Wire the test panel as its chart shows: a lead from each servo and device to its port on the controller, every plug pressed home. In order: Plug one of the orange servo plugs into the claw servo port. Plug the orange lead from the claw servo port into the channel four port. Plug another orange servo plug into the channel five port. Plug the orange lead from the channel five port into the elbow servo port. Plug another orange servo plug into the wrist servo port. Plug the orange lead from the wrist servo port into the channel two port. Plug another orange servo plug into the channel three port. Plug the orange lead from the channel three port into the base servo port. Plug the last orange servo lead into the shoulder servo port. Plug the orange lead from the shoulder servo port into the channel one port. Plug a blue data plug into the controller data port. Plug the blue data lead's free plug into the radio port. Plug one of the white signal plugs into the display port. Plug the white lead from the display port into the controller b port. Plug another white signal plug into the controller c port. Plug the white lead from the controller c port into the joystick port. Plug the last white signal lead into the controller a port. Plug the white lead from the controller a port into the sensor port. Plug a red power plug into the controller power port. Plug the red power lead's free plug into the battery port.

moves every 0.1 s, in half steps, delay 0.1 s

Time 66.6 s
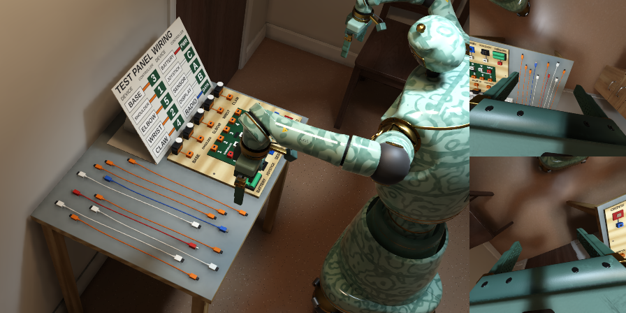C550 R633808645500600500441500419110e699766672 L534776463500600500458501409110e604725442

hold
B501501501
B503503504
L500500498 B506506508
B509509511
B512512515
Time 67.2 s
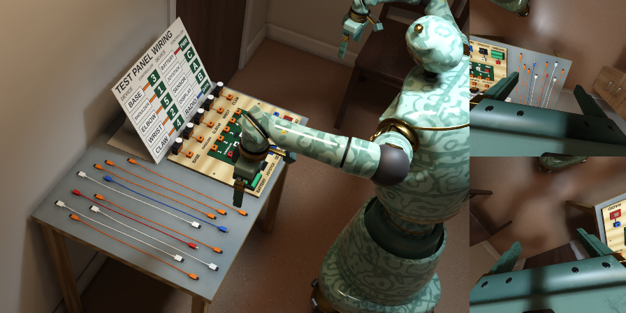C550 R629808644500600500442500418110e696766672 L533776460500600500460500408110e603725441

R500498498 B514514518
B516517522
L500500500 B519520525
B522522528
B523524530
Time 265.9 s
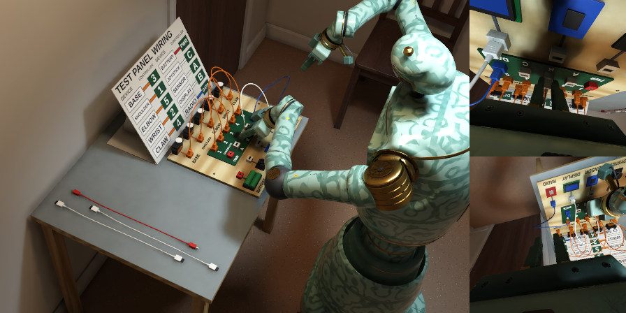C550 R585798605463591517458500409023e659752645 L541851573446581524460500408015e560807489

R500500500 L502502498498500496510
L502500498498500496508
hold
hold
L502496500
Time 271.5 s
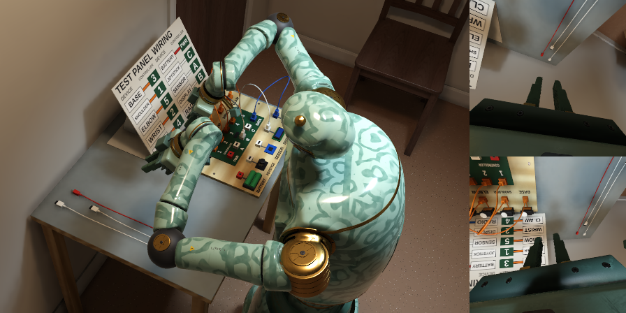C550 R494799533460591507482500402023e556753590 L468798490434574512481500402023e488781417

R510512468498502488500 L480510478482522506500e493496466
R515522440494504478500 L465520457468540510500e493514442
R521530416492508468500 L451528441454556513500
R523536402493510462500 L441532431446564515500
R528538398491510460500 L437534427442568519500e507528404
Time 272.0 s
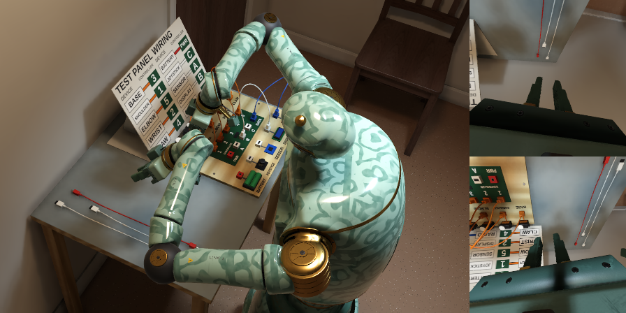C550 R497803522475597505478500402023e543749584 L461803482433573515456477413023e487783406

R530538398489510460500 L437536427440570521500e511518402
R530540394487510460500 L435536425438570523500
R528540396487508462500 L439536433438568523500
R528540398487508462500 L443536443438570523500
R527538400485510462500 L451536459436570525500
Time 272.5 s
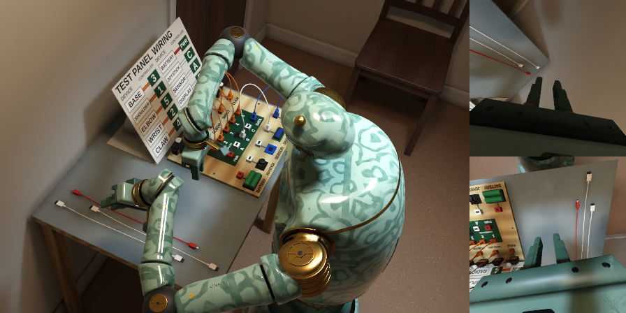C550 R504814495512599497469501405023e522750564 L443813464430568521429433478023e489786381

R527538400485510464500 L456536471436568527500
R525538402485510464500 L460536481436568529500
R525538402483510464500 L462536485436568529500
R525540406483508466500 L462536489438566531500
R525544412483508466500 L462536491436566533500
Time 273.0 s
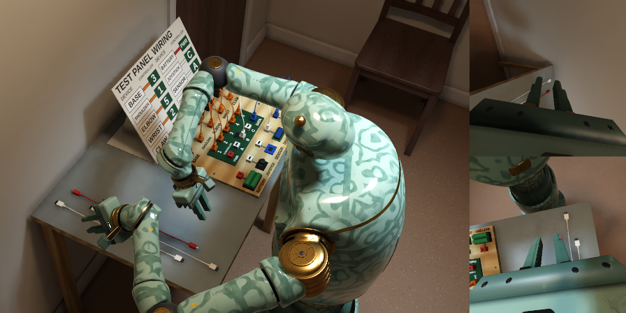C550 R511824468544588483461501408023e510763545 L431823456428564528460430559023e491782372

R523558428484508468500 L468536498436564533500
R521572446484506470500 L472536506436564533500
R518584468484504474500 L476534514440560533500
R516588482486502478500 L480532518444554533500e486480528
R512572492490500484500 L488522516458540525500e488484526
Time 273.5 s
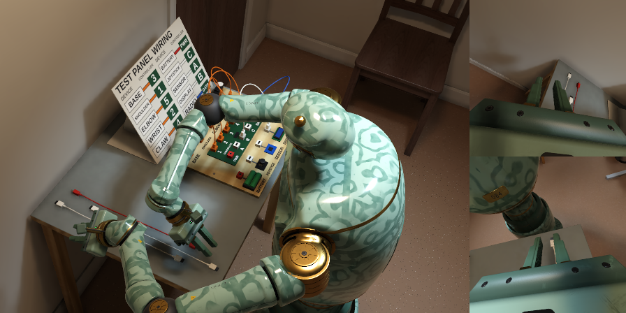C550 R516840451566568469457501410023e509785532 L422833456428559535525474593023e489778373

R508546496494500490500 L492512510474526516500
R504522500 L496504504488512508500
R502508500
hold
hold
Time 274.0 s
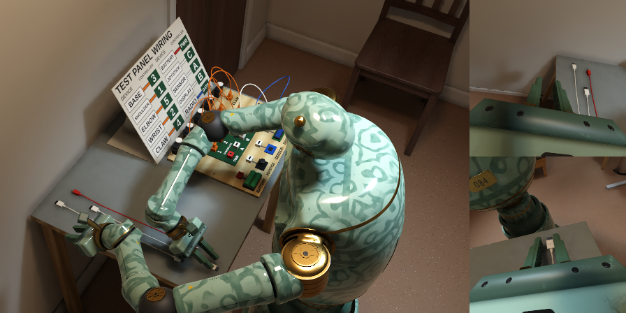C550 R518851450572560466457500410023e512795528 L420836459427557538546500589023e488775377

L502498500500500500500
hold
hold
R500500502
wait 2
R500498500
hold
R500502498
R502508496500504500500
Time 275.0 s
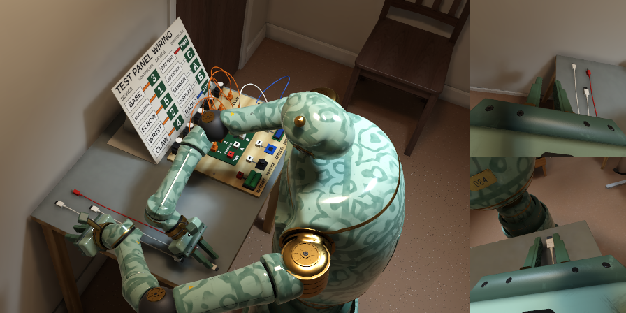C550 R518851450572560465457500410023e512795528 L420836459427557538546500589023e488775377

R502512496
R502514498
R502512500
R502512500
R500510500
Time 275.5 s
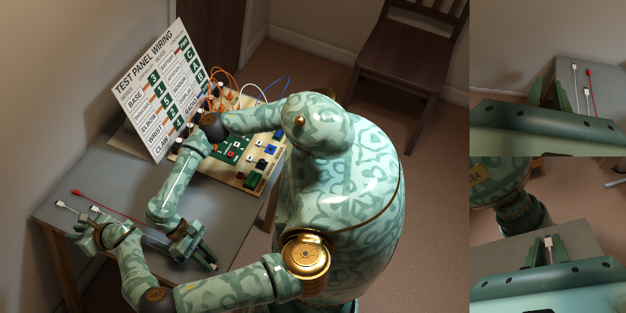C550 R518854449571560464455500411023e513797528 L420836459427557538546500589023e488775377

R500508500
R502506500
hold
R502502500500500500477
hold
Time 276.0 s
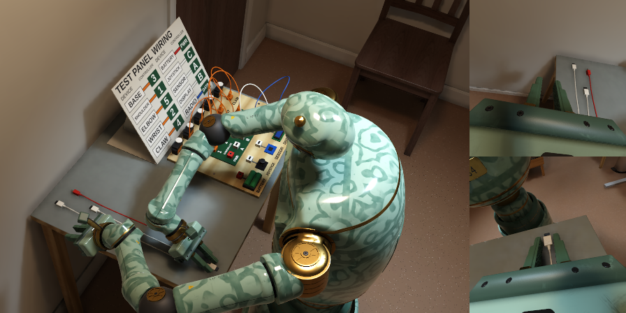C550 R518856449571560464455500411023e514798527 L420836459427557538546500589023e488775377

hold
hold
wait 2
R504498500504500506500 L502500502
R504494498506500514500 L504500506
R506488496512500524500 L508498512
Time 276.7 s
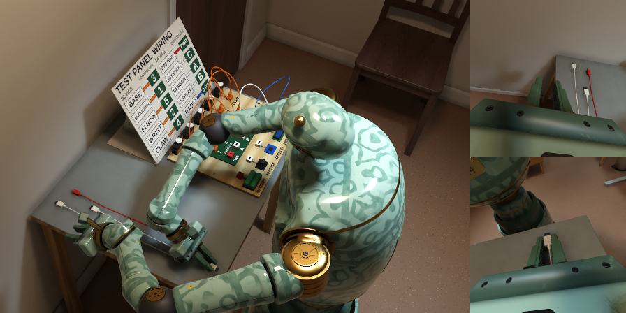C550 R518856449569563465455500411015e513797528 L420837459427557538546500589023e488775377

R508480496515500534500 L510498520
R510478494517500538500 L518504532
R510480494517500538500e482446496 L525512544
R512482494519500536500e482448484 L535520561
R514482492517500534500e484446474 L541526575500498500500
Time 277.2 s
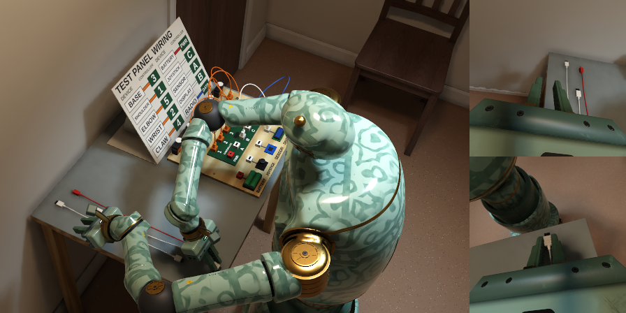C550 R520852448545586477455500411015e509785529 L425839467427557538546500589023e487777382

R516486492516500532500 L547532583
R514486492514500532500 L549534583
R512490494514500526500 L543542571
R510492494512500520500 L533544554500498502500
R506494496506500512500 L520540532
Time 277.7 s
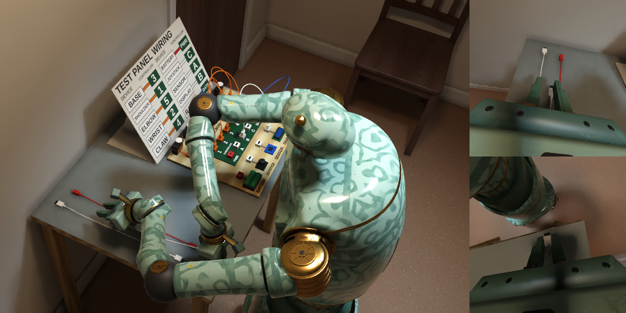C550 R524849446520598490455500411015e506772520 L436848487427558537545500589023e488787400

R504496498502498506500 L510530516
L504516506
hold
L502500498
hold
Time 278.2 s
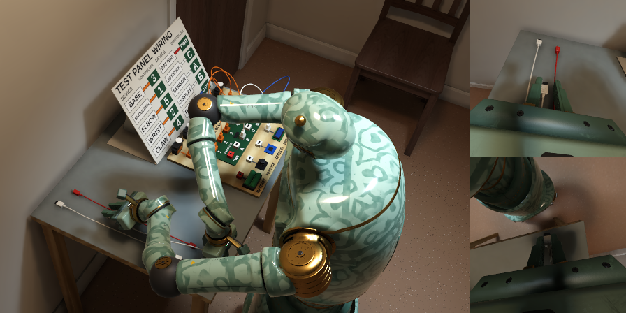C550 R524848446516598492455500411015e505769517 L438854491427557537545500589023e490793405

hold
L500498500
L498498500
hold
L500498498
hold
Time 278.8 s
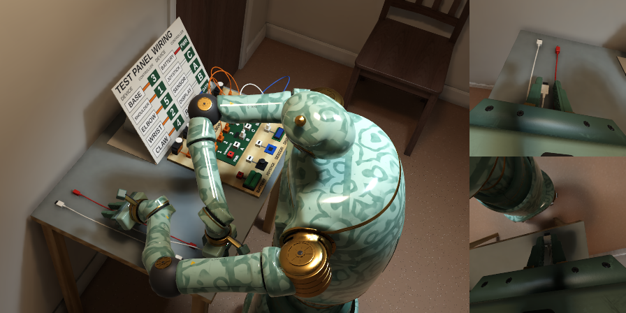C550 R524848446516598492455500411015e505769517 L438854491427557537545500589023e490792405

hold
hold
L500502494500498500500
L502504490500494500500
L502506492
L502506498
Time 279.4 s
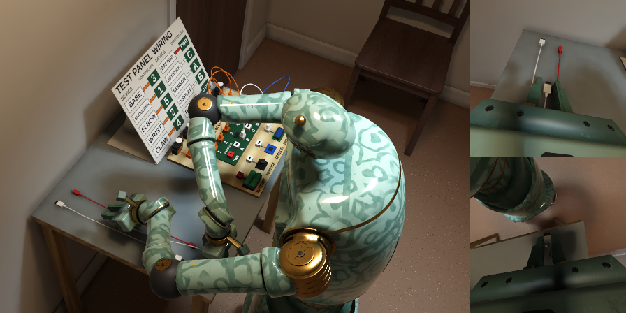C550 R524848446516598492455500411015e505769517 L438855489426557535543500591023e490793405

L500508500
L502512500
L502512500
L502514500
L500510500
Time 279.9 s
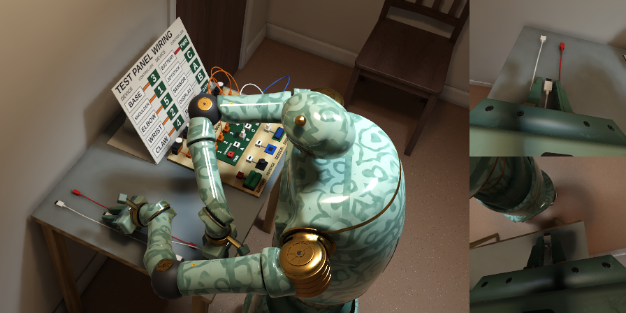C550 R524848446516598492455500411015e505769517 L438858489426557535542500591023e491795405

L500508500
hold
hold
hold
L500504500500500500477
hold
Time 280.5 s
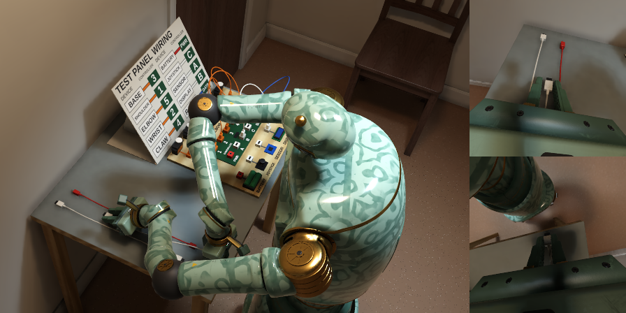C550 R524848446516598492455500411015e505769517 L438859489426557535542500591023e491796405

hold
hold
hold
hold
R496488510502502502500 L506490492498500498500
R492474524502502504500 L510474480500498496500
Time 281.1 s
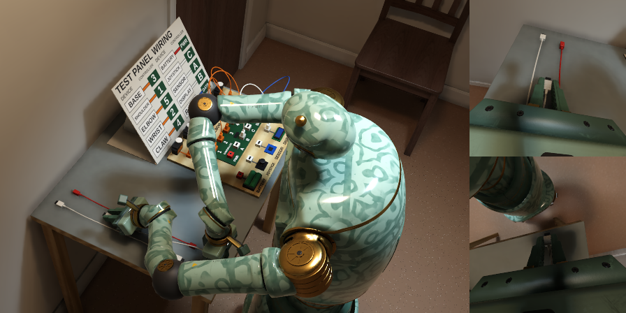C550 R524848446516598492455500411015e505769517 L438859489426557535543500591015e491796405

R485458542504500506500 L513450462508492492500e487472450
R477446560506500510500 L515436442518482486500e487468428
R469442574508500512500 L509432420532472476500
R465444579508500514500 L501432408542462471500
R465446579510500514500 L497434402546456469500
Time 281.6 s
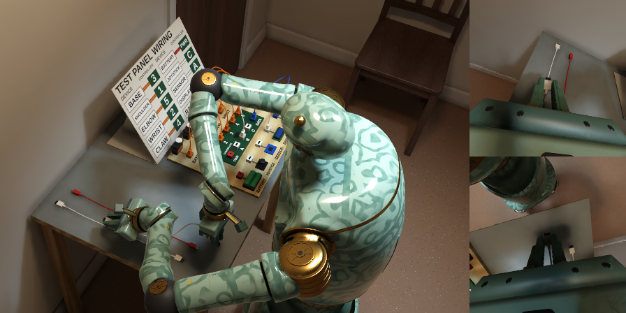C550 R518836461507600496455499411015e506757528 L441844474429561534526479594015e489790389

R465448579510500516500 L495436400548452469500
R463450577510498516500 L497440414550448469500
R461454573510496516500 L503444436552444469500
R455456565512494518500 L510446468558438471500e512496474
R449458557512490520500e525472540 L516448494562430471500
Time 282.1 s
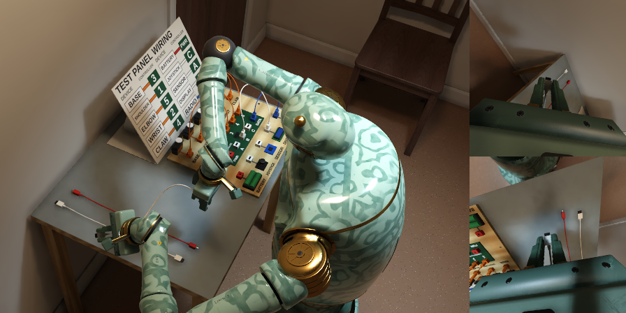C550 R508823481492600503456499410015e513742545 L440828453432567530472439574015e494786367

R447462553510488520500 L520452514564428473500
R445464553510488522500 L522454524566424473500
R445462551510488522500 L524454526566424475500
R447462547510488522500 L524454524566424477500e489516548
R447464549508488522500 L524454524566424479500
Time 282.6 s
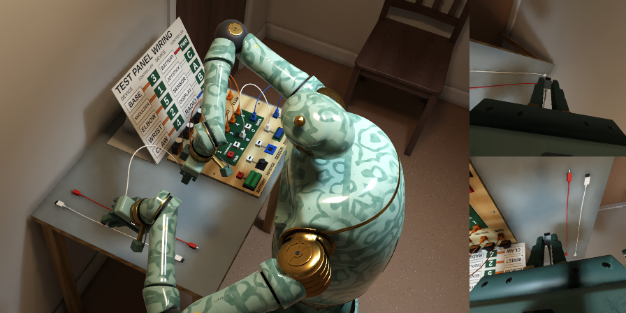C550 R494813495472596510467500406015e520737556 L446816457431569524429430495015e493790372

R449464549508490522500 L524454526566424479500
R447462551506488524500 L524454526568424481500
R447462549506488524500 L524454524566424483500e491508560
R451466545506490522500 L522456524564428485500e491502558
R455468541506490520500 L520458522560432487500e491498556
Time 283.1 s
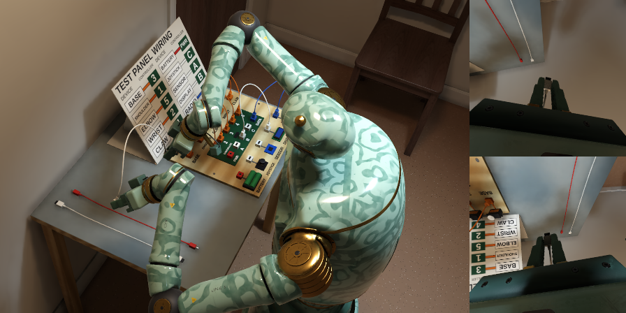C550 R480803508452587511477500403015e529737567 L452804463430570516452471418015e491794387

R466476531504492514500 L516470516544448491500
R480484522502496510500 L510480510528468494500
R490492510502498506500 L504490504514484496500
R498496502 L502496500
hold
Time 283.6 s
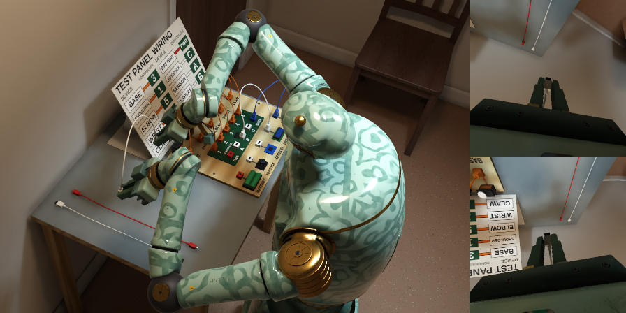C550 R473799514444582510482500402015e533739573 L455798466431571512482500402015e490793396

hold
hold
hold
R502500498 L502500500
L504500500
R502498498
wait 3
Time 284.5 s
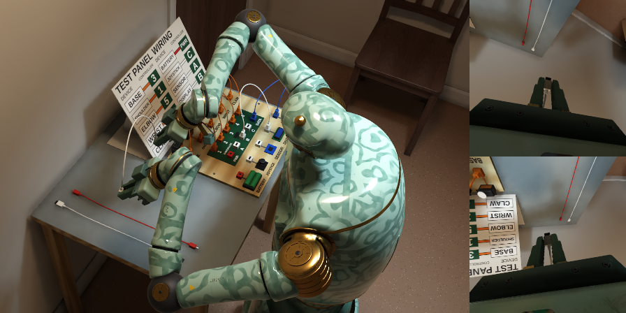C550 R474799514444582511482500402015e533739573 L455799466431571512482500402015e490793396

B497497498
B491491493
B485485489
R506498504 B479480485
B474474480
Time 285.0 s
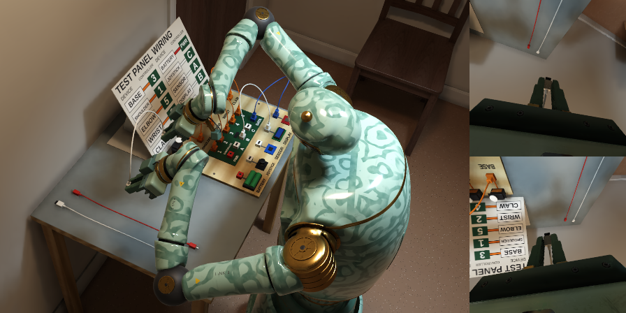C550 R480798520444582512480500402015e539739577 L461799473431571514480500402015e493793401

B469470477
B465467475
B462464472
B461463471
B461463471
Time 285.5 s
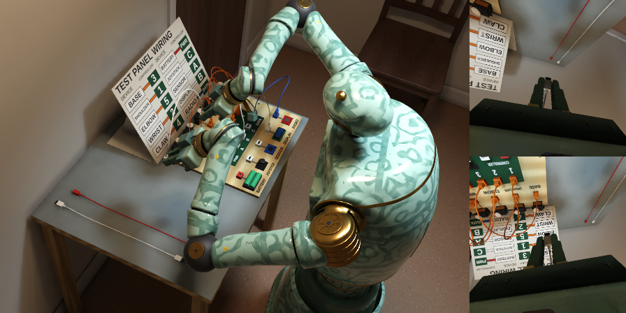C550 R508799544445582517471500404015e570739594 L484798499433571520471500404015e509793423

B462463472
B465466474
L500500498502500500500 B467468476
B471472479
B476477482
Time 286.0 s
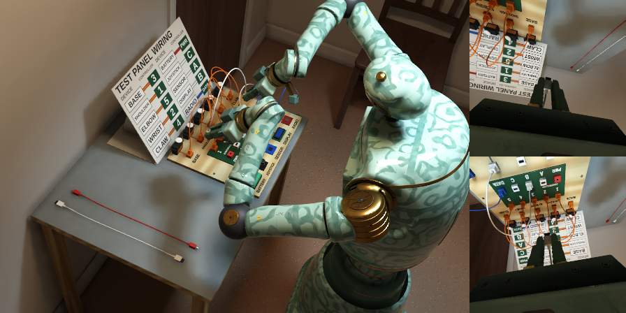C550 R540799567447582522462500408015e607739611 L511799524435571527462500408015e529793446

B482482486
B489488492
B495495497
hold
hold
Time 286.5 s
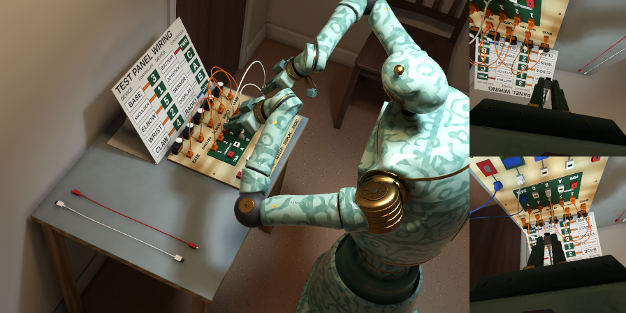C550 R552799574448582524459500409015e624739617 L522799532436571529459500409015e538794456

hold
hold
hold
hold
hold
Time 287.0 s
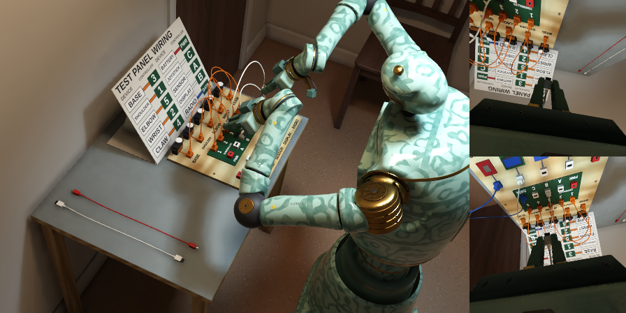C550 R551799574448582524459500409015e624739617 L522799532436571529459500409015e538794455

hold
R500512504 L514506502500500498500
R500528512500500502500 L530516506498500496500e496488506
R498554524502500504500 L554530513496500494500e486462510
R496576532502500504500 L572540515496500490500e486452518
R491590534 L572548513494500488500e492460524
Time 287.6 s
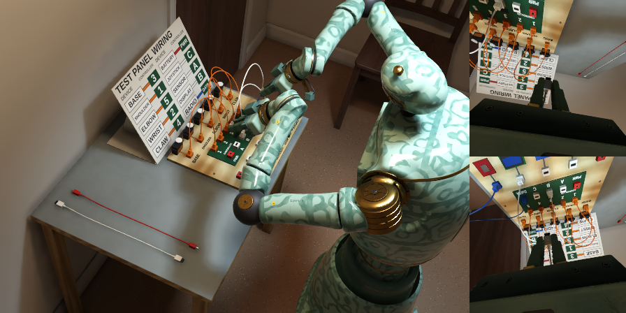C550 R551805577447581525459500409015e624744618 L528802534437573528459500409015e537790457

R490598528502500504500 L560552511494498486500e500478524
R486604520 L540552509494498486500
R484604512 L522548504494500488500
R486594508 L512536502496500490500
R490580504e486546492 L508524500498500494500
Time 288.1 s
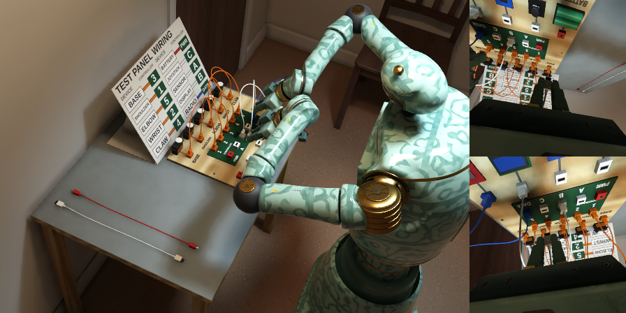C550 R547831583446580526458501409015e622761620 L541816536446580524460500408015e537787462

R496556502 L506512500
R500530498
R502512498 L500498500500500500500
hold
hold
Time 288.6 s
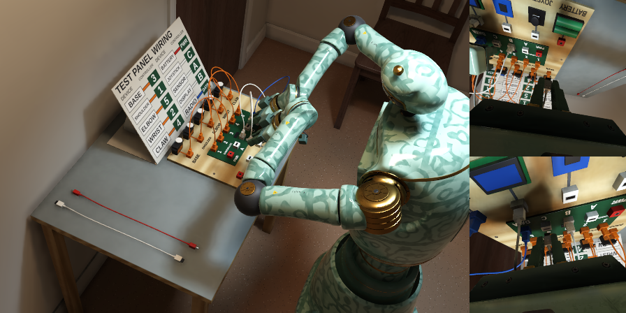C550 R545844584445580526458500409015e620769618 L542819537448582523460500408015e538789462

hold
hold
hold
R502498502
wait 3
R498504500
R494510500
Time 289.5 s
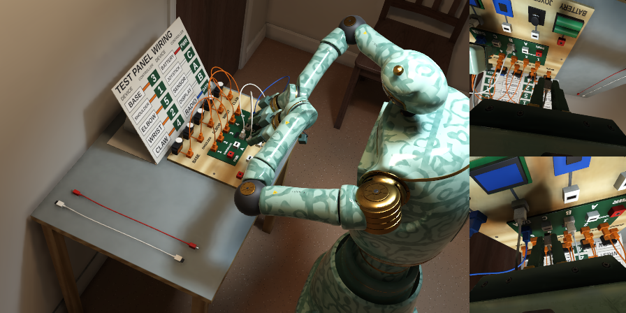C550 R545844584445580526458500409015e620769618 L542819537448582523460500408015e538789462

R496510500
R500508498
R502506498
R502506498
R500508500
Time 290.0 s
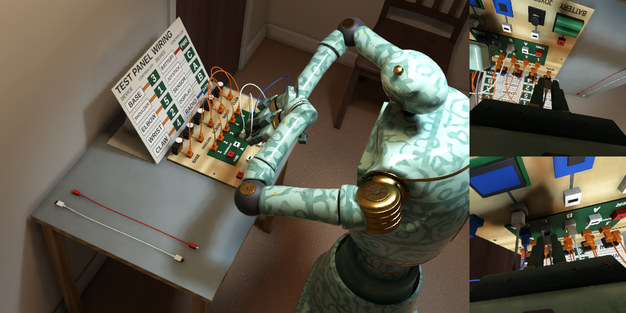C550 R545847584445580526458500409015e619771618 L542819537448582523460500408015e538789462

R502510500
R502512500
R502516500
R502520500
R502518500 L500500500
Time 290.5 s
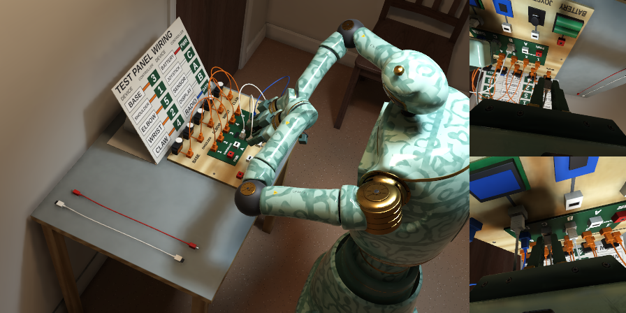C550 R545849584444579526458500409015e619772618 L542819537448582523460500408015e538789462

R502512500498500498500
hold
hold
hold
R502506502
R502502502498500496510
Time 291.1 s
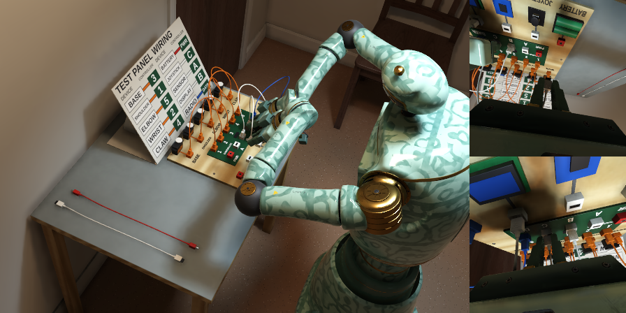C550 R545849584444579526458500409015e619773617 L542819536448582523460500408015e538789462

R502500502500500498508
hold
hold
R502496498
R508488496
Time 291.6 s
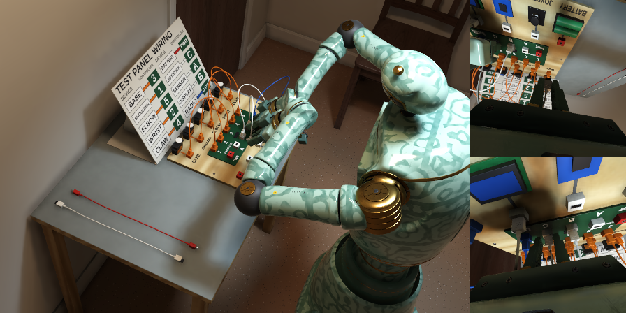C550 R545849585445579525458500409023e619773618 L542819537448582523460500408015e538789462

R514476494498500498500e506480506
R524454492498500496500e512466510
R530430490496502494500e518450514
R530410494494502490500e522438512
R528400498494500484500e528426512
